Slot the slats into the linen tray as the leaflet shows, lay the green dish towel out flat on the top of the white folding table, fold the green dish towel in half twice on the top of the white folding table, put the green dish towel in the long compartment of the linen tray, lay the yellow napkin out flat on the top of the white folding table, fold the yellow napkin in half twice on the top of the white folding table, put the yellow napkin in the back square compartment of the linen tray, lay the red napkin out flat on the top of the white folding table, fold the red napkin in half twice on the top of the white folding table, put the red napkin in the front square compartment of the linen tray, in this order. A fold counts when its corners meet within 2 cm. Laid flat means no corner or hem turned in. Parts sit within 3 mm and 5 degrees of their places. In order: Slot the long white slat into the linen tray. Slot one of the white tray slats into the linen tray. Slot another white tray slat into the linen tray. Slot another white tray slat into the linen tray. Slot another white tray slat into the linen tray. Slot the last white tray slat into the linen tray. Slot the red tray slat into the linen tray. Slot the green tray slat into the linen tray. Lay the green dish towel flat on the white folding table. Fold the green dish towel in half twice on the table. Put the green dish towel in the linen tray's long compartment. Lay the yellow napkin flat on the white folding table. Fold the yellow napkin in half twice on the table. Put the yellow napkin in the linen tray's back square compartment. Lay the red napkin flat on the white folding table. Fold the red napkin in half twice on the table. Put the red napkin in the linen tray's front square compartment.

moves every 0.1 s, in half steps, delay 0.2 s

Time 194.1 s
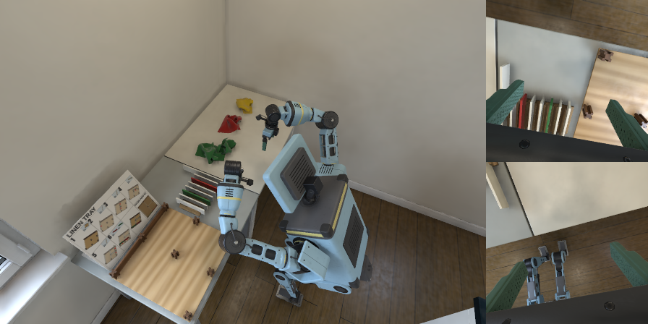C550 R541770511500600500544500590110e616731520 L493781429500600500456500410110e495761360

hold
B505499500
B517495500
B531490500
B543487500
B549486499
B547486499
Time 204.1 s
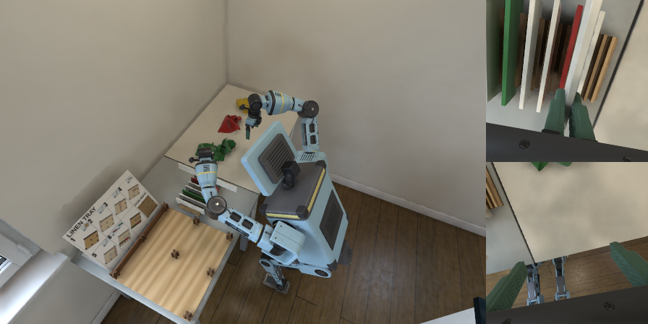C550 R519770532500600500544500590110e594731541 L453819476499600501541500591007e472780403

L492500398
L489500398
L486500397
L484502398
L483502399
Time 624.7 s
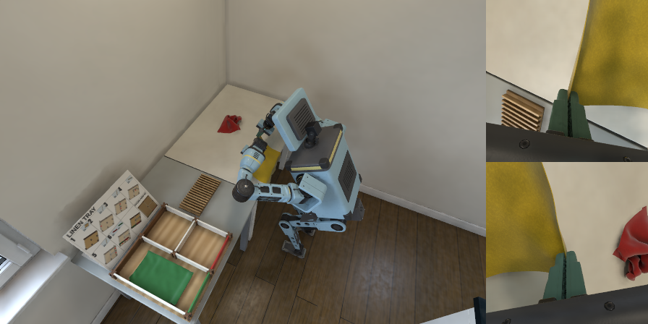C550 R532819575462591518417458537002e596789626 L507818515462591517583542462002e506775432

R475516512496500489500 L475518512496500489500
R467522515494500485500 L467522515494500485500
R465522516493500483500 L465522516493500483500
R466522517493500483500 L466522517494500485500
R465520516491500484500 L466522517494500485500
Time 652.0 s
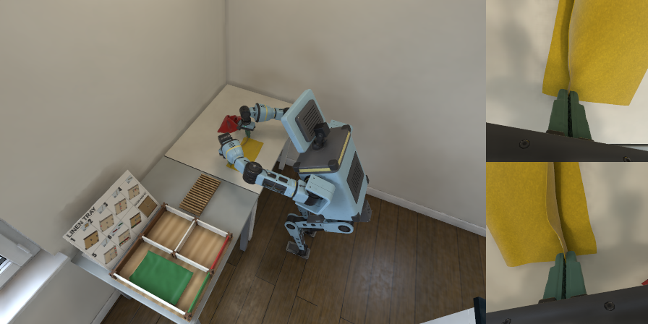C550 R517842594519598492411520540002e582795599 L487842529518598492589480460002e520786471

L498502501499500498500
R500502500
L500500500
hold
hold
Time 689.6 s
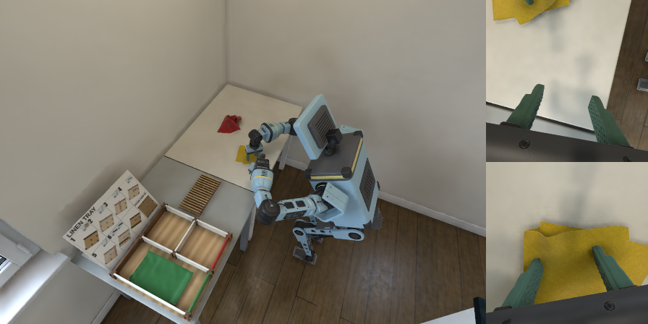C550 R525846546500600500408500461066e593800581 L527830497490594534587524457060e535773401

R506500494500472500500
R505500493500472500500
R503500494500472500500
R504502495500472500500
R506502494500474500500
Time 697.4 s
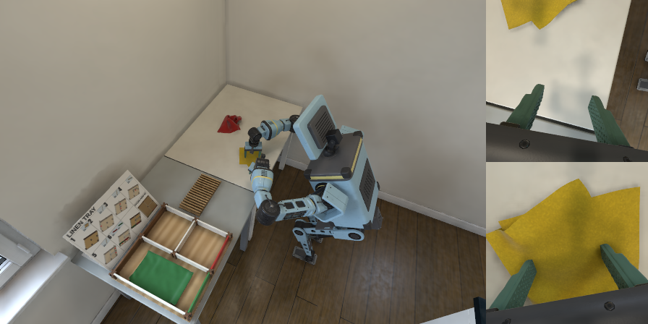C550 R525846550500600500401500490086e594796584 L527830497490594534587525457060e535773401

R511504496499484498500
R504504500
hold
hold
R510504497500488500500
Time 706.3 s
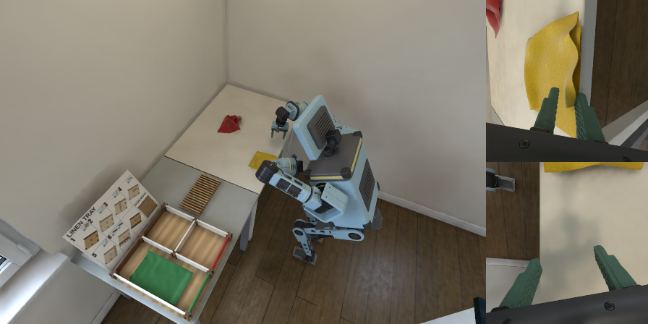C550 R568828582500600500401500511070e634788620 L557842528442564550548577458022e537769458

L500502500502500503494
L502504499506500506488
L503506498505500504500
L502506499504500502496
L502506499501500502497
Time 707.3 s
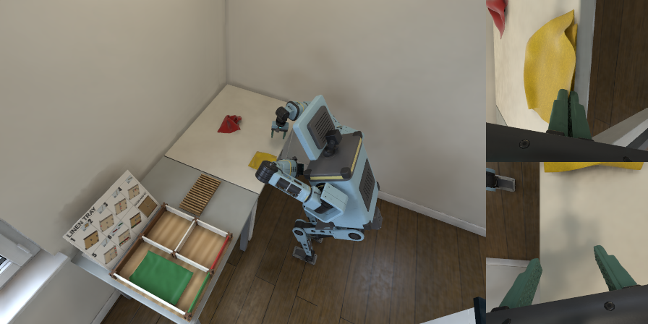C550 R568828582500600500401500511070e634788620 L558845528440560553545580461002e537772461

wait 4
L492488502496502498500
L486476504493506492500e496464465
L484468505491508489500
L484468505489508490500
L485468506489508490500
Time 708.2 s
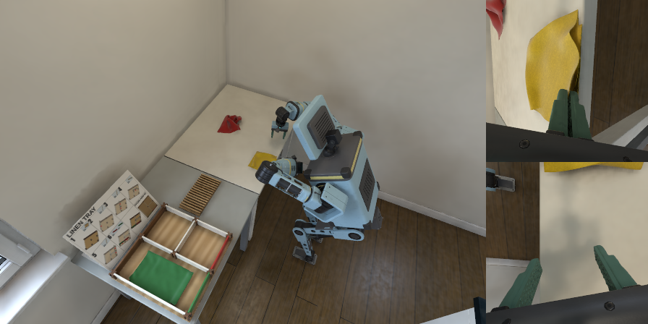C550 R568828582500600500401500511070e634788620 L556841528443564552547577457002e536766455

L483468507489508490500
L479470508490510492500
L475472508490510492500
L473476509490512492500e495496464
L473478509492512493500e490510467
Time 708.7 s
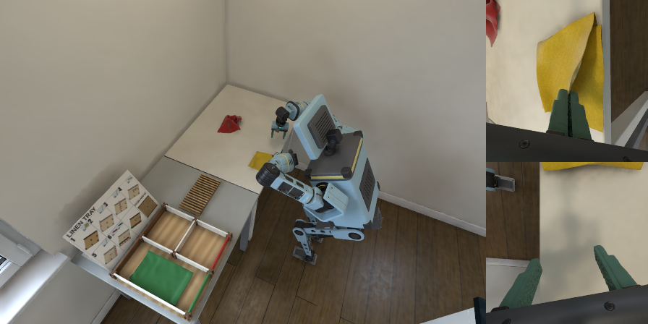C550 R568828582500600500401500511070e634788620 L551833530454573550549568446002e536759444

L471482505490512492500
L471484503492514493500
L484498493498512497500
L497514483503510501500
L503522477505508504500
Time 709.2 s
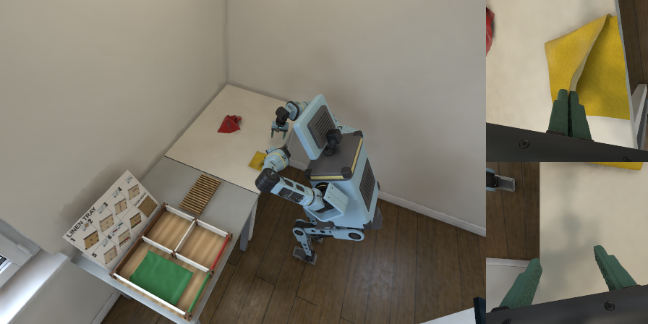C550 R568828583500600500401500511070e634788620 L543827531465580549547560435002e535760436

L506522478505508504500
L507522480504506502500
L505520481504506502500
L503512489
hold
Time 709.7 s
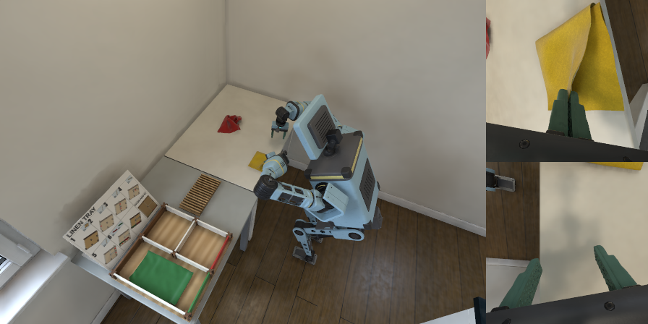C550 R568828582500600500401500511070e634788620 L545833526467577554540564434002e532766429

hold
L500500500
hold
hold
hold
L503508494503500501500
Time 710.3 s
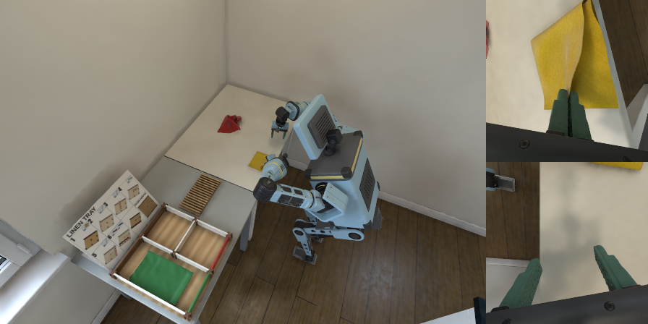C550 R568828582500600500401500511070e634788620 L545834525467577555539564434002e532766428

L507516489506502503500
L508520486507502505500
L508520486506502503500
L507520489506502503500
L506520490505502504500e496518493
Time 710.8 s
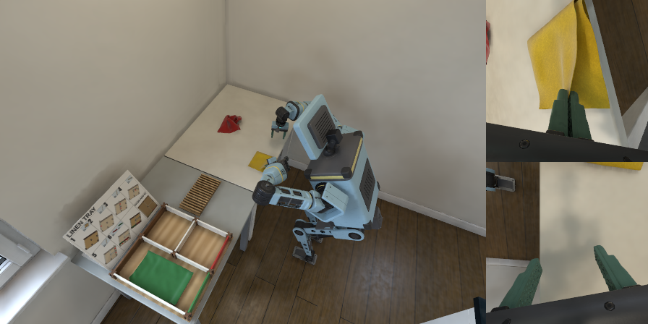C550 R568828582500600500401500511070e634788620 L547838522466573559537568437002e531771425

L507518492505502504500
L505516493506502503500
L503516494506502503500
L504516495506502503500
L502510496
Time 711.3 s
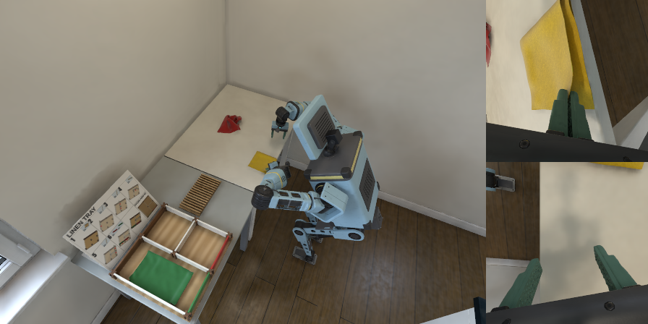C550 R568828582500600500401500511070e634788620 L548843520465568564533573440002e530778423

hold
hold
hold
L499498503500500500514
L499494505500500500518
L499494505
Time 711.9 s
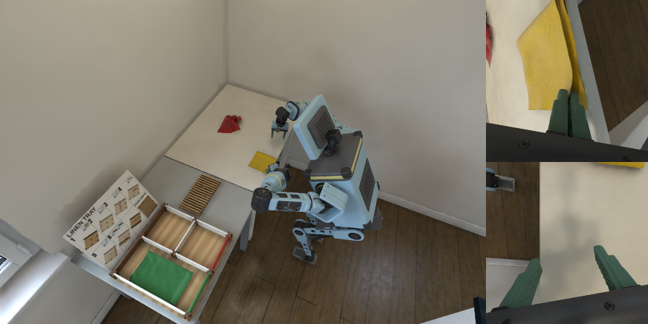C550 R568828582500600500401500511070e634788620 L548844519464567565532574441003e529780423

L499498503500500500511
L500496500
L503498494497498499509
L505498488495496496500
L505500485493492495509e504480507
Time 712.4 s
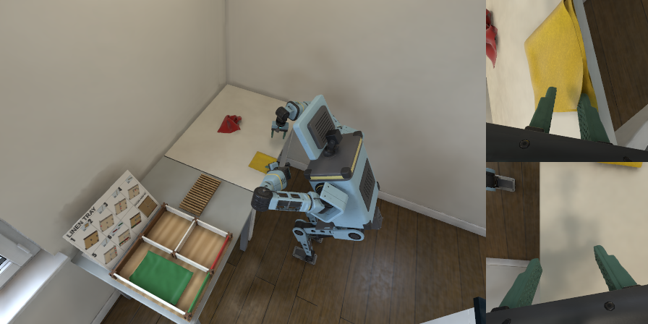C550 R568828582500600500401500511070e634788620 L548841520464566566532575442035e530778423

Re500496500 L506498483490488494500
L507502480486484492509
L506498478488480491500
L506498478489476493506
L509496483489476493500
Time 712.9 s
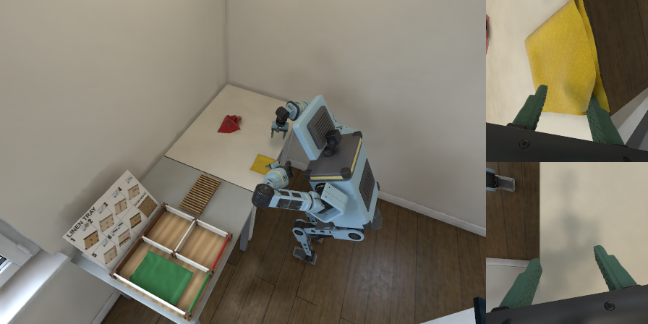C550 R568828582500600500401500511070e634788620 L550841516461573556542568440054e531773426

L512496488490480492500
L506496494494488494500
hold
L500500500
hold
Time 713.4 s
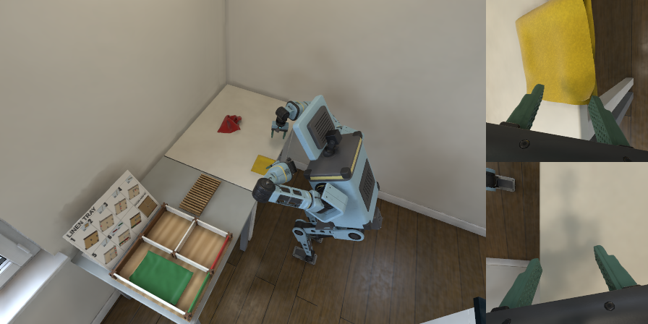C550 R568828583500600500401500511070e634788620 L552840512458580543556560443060e531770430

hold
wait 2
R492502486500502500500 L495494491500494493500
R483506471500506500503 L491488480498488485505
R474510452500508500500 L488488475499486482500
R469512439500510500494 L488492475501488481500e504496456
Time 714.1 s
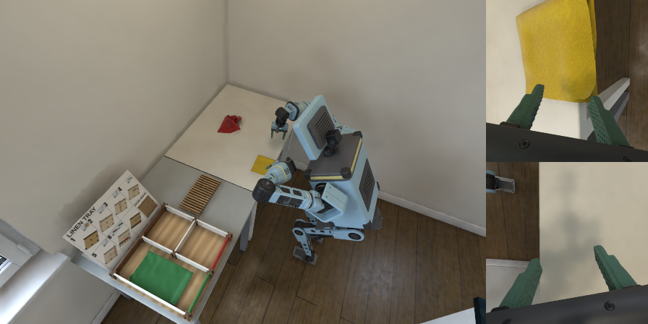C550 R567829579500600500401500513073e632788618 L551838510460582541562557446065e532769427

R465512432500512500500 L488494475502488480500
R463512429500512500496 L487494478506486478500
R463516429500512500500 L487498478507486477500
R461516430500512500500e445500458 L488498479507488480503
R462516427498512501500 L493500488504494486500
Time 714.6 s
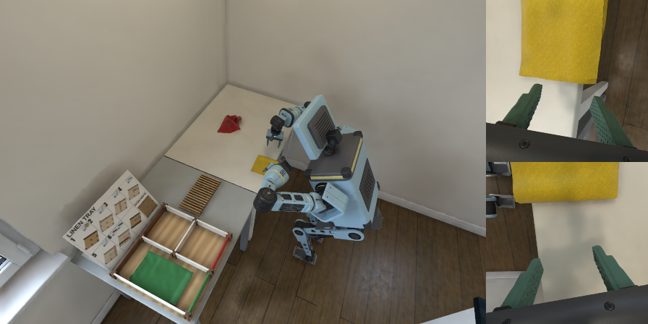C550 R557833561500600501403500523067e616789609 L547837504472587540578545457065e533771413

R464518426498512501500 L498500497501498495496
R468518433500512500503
R469516444500510500500
R479516459500508500500
R487516473500506500495
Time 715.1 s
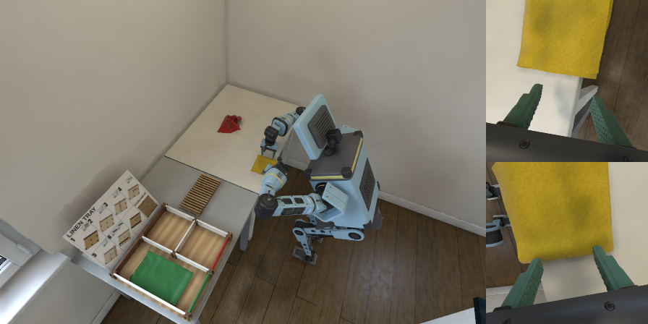C550 R548837542501600500406501534070e602790596 L546836502476588541582541460064e533772409

R491516484e491500489
R494516490
R495516491
R496518493
R497518495
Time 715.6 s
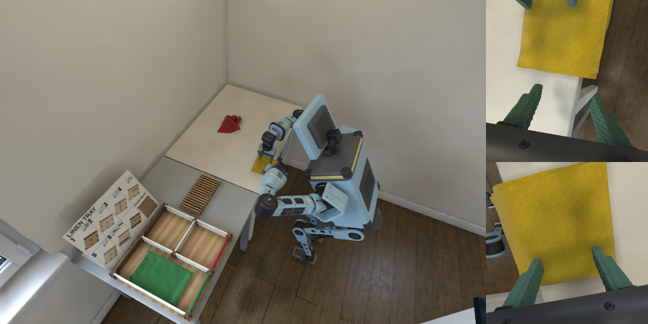C550 R545842537501600500407501537065e599792592 L546836502476588541582541460064e533772409

R498518497
R498518497
R496518498
R494510501
R492504507
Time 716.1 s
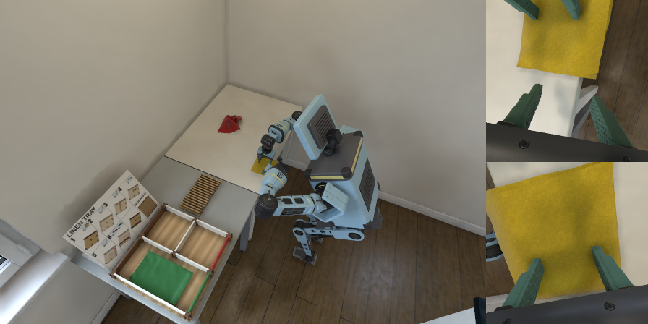C550 R545847536501600500407500537065e599794591 L546836502476588541582541460064e533772409

R489504513500502500500
R488504519500504500500
R486504520500504500500
R486504520500504500500
R486504520
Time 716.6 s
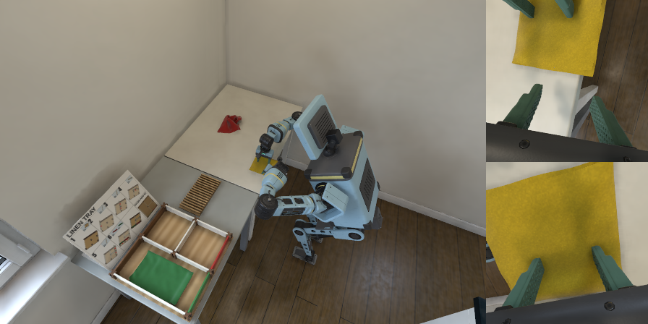C550 R542847539500600500408500538065e599794591 L546836502476588541582541460064e533772409

R486504520500504500500
R488504516
R491506512
hold
hold
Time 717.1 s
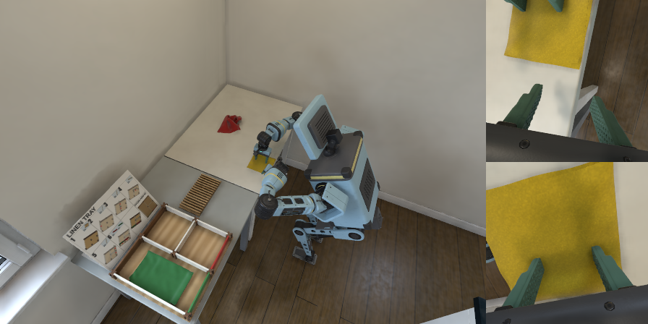C550 R539847543500600500408500540065e599795591 L546836502476588541582541460064e533772409

hold
R499498503
R499488503
R499480503
R500474500
R502476499
R502480499
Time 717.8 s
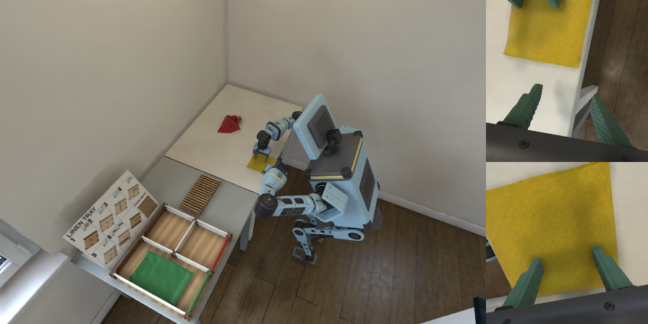C550 R538844544500600500408500540065e599793591 L546836502476588541582541460064e533772409

R500488500
hold
hold
hold
hold
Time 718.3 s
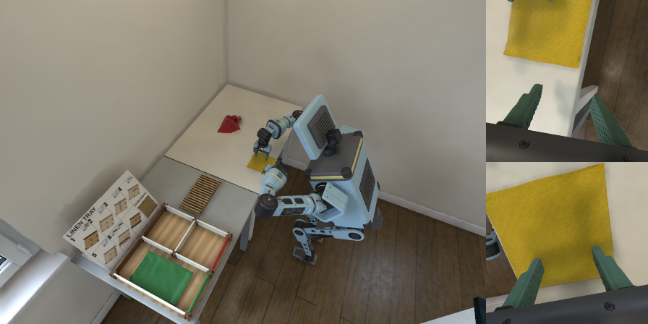C550 R539840543500600500408500540065e599792591 L546836502476588541582541460064e533772409

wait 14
R500510500e501498502
R500520500
R500524500
R500524500
R500518500
R500512500
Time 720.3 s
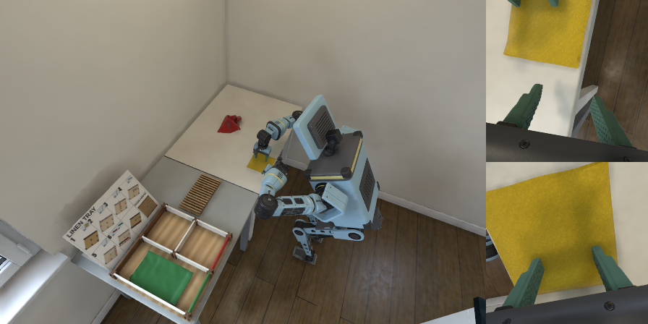C550 R539845543500600500409500540065e599793591 L546836502476588541582541460064e533772409

R500508500
R500506500
R503504498
R507504496
R511504496
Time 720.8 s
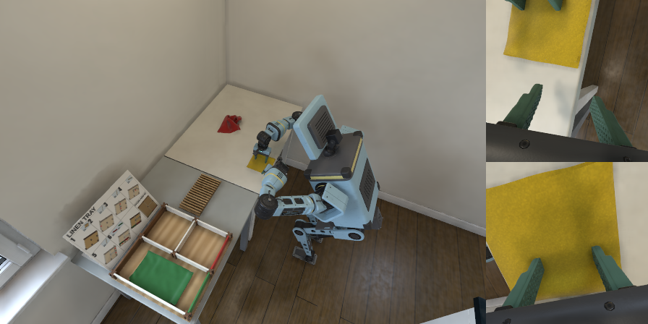C550 R539847543500600500409500540065e599794591 L546836502476588541582541460064e533772409

R517504493
R518504492
R518504492
R513506495
R510506497
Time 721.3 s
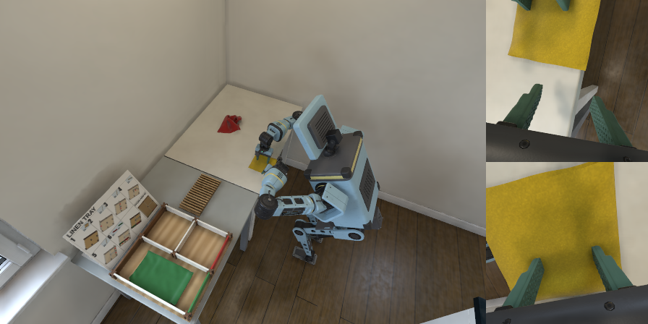C550 R543847542500600500409500540065e600795593 L546836502476588541582541460064e533773409

hold
hold
hold
R503490501
R504476502500500500500
R508470502502500503500
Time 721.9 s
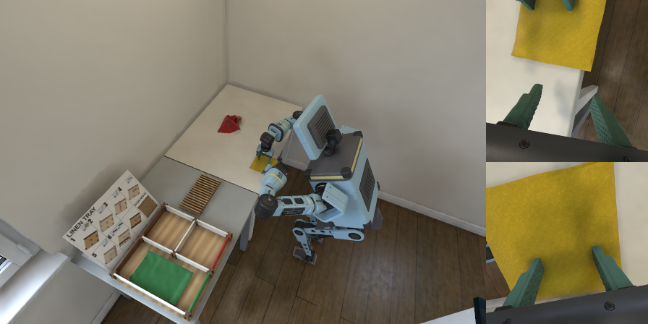C550 R544846541500600500409500540065e600794593 L546836502476588541582541460064e533773409

R518474503502500508500
R529480506502500515500e527482531
R542488508504500519500 L501500502
R548492507505500520500 L507502512501500502500
R548496507504500523500 L515506521501500506500
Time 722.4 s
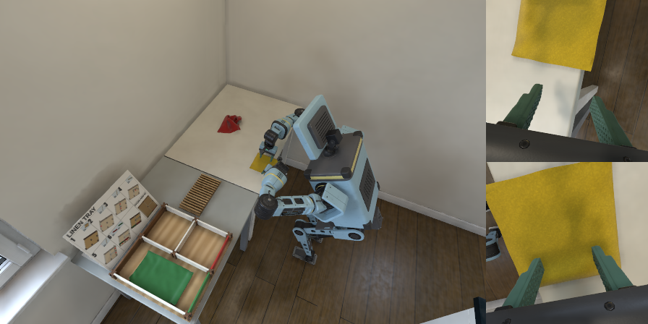C550 R549840542492600502409492540065e606790600 L546836502476588541582541460064e533772409

R548494507504500523500 L518506527501500506500
R547494505503500521500 L519508528503500505500
R543498503503500521500 L517510525504500507500
R539502503504500523504 L516514523504500507500e495502540
R526512501508500525500e517504513 L512518521505500509500
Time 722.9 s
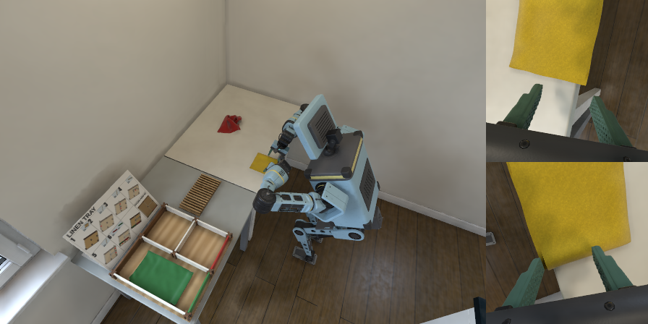C550 R562838544470595506413470540065e616790609 L551838508472586542580545461064e531773419

R511522498511500526500 L510522517506500510504
R500526496511500526500 L506524515507500512500
R496530498510502524500 L505528513507500512500
R492526502508502521500 L498524513504500511500
R487520505506500515500 L490520511503500510500
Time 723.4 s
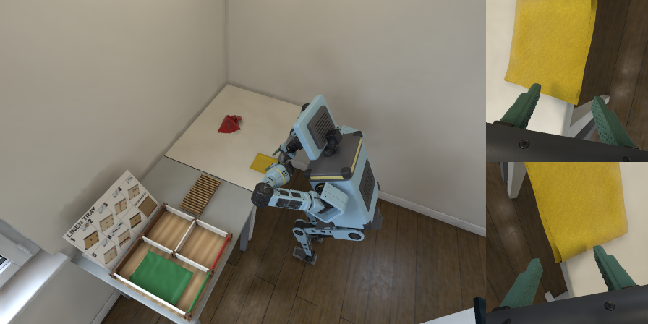C550 R566843544448584513424447537069e618795610 L553844514464581547575555463068e529777429

R485512506505500509500 L487514510505500509500
R483508507503500505500 L483508507504500507503
R484508509502500503500 L482506508504500507500
R485508511502500503500 L482504508503500505497
R490504506 L490502506502500503500
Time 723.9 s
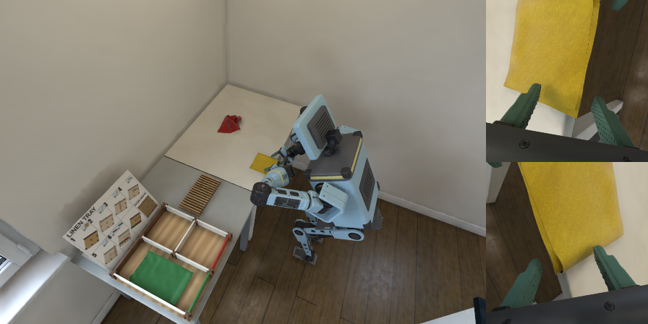C550 R563847546439577517430437534069e618798610 L550848516457575550570562466071e529782431

R497500502
hold
hold
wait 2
R500494500500500500494 L502494499500500500494e501486502
R502490499501500502486 L503490498500500500485
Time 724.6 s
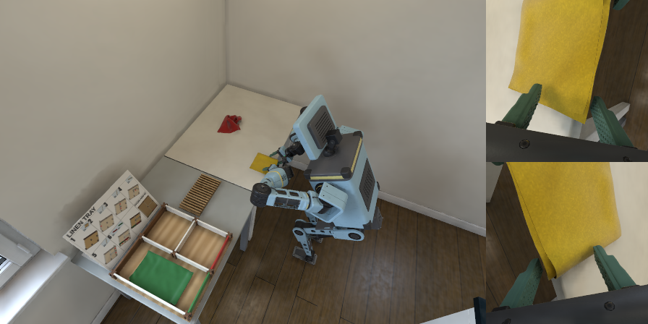C550 R561848547438576517431436534069e618798610 L548849517456574551569564466066e529782431

R503488498e500488500 L505488497501500502500
R505488497502500503492 L505490497502500503491
R507488496502500503500 L506492499500500504500
R505488497502500503491 L506490499500500504490
R503488498 L506488499
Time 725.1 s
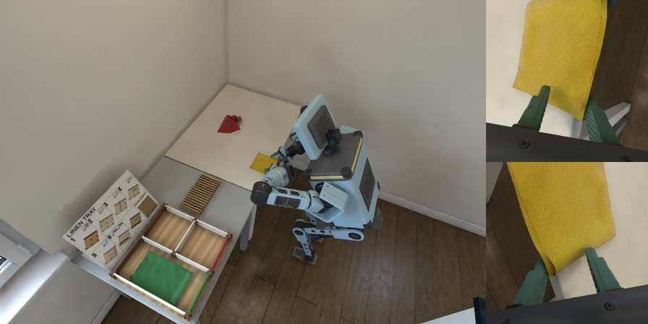C550 R562845546436575518432434533047e618796610 L549846517454573551568566467042e529779432

R503490498501500502492 L500488500501500502492
R502494499500500500500 L497492499
R498496501500500500491 L494492501503500501491
R498500501
R500502500500500500491 L500502500500500500493
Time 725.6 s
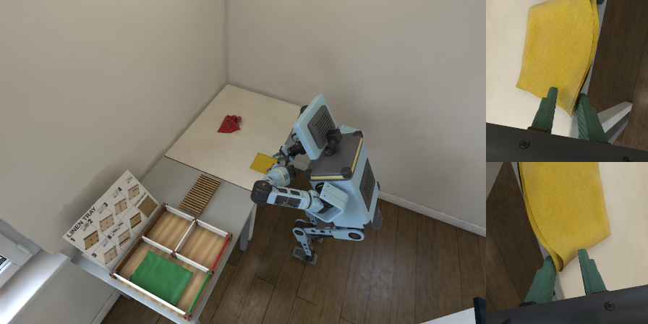C550 R563843546435574519433433533023e617795610 L550843516453572552566567467019e529778432

R502506499 L500504500
R503506498500500500494 L502506499500500500496
R505506497500500500494 L504504500
R506506499 L504504500500500500503
L502504499
